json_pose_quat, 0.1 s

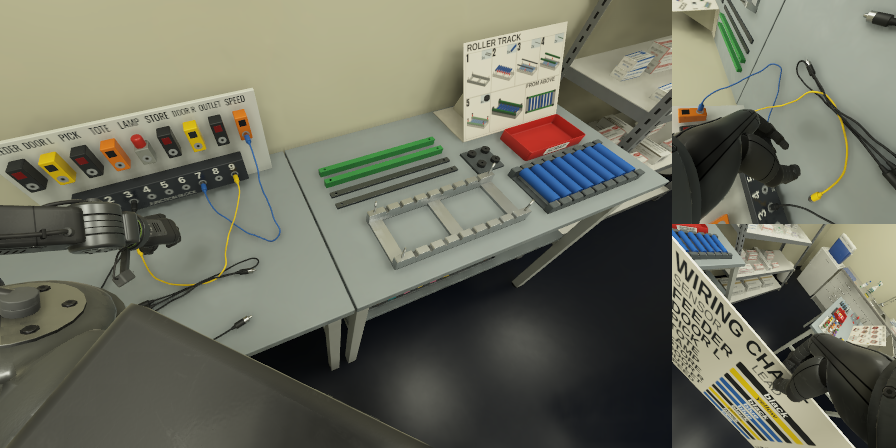R 287 -726 1273, -16 11 -98, 83 -52 -19, 0, tips 12 34 104, 17 44 105, 4 43 104, -10 41 102, -23 41 92. L 274 505 983, -8 55 -83, -86 39 33, 14, tips 12 -21 104, 13 -58 106, 6 -37 63, -9 -34 56, -18 -33 51. Base. Head 23 54. Camera 118 27 1532, 53 23 -81, 39 -92 0
{"right": {"position": [0.287, -0.726, 1.273], "rotation": [0.086, -0.870, -0.483, 0.043], "gripper": 0.000, "thumb": [0.012, 0.034, 0.104], "index": [0.017, 0.044, 0.105], "middle": [0.004, 0.043, 0.104], "ring": [-0.010, 0.041, 0.102], "little": [-0.023, 0.041, 0.092]}, "left": {"position": [0.274, 0.505, 0.983], "rotation": [0.109, -0.484, 0.827, 0.266], "gripper": 0.014, "thumb": [0.012, -0.021, 0.104], "index": [0.013, -0.058, 0.106], "middle": [0.006, -0.037, 0.063], "ring": [-0.009, -0.034, 0.056], "little": [-0.018, -0.033, 0.051]}, "base": [0.000, 0.000, 0.000], "head": [0.400, 0.951]}

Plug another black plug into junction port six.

{"right": {"position": [0.287, -0.726, 1.274], "rotation": [0.086, -0.871, -0.483, 0.044], "thumb": [0.013, 0.063, 0.087], "index": [0.016, 0.024, 0.094], "middle": [0.004, 0.038, 0.102], "ring": [-0.009, 0.035, 0.099]}, "left": {"position": [0.264, 0.516, 0.970], "rotation": [0.061, -0.595, 0.755, 0.268], "thumb": [0.013, -0.021, 0.105], "index": [0.012, -0.058, 0.106], "ring": [-0.009, -0.034, 0.055], "little": [-0.018, -0.032, 0.051]}}
